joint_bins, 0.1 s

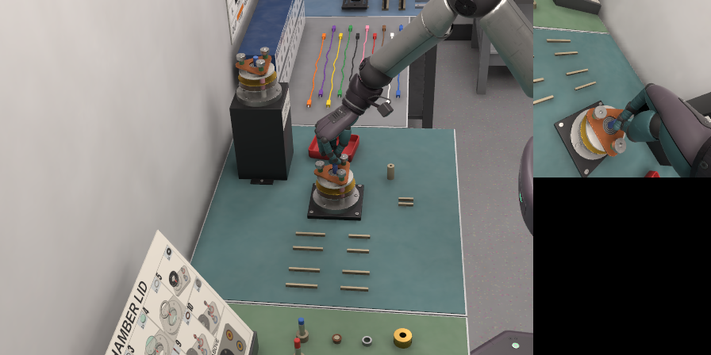R joints 0 40 -23 101 79 43 -112, 573 -57 126, 2 1 -100, 83 56 2, 0, tips 9 51 120, 19 39 120, 7 45 63, -10 43 56, -21 42 51. Torso joints 752. Base. Camera 308 1378 1180, 23 -77 -60, -97 -23 -8

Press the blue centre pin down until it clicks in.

128 128 128 129 129 127 127 0 128 128 128 128 128 128 128 128 128 128 128 128 128 128 128 128 128 128 128
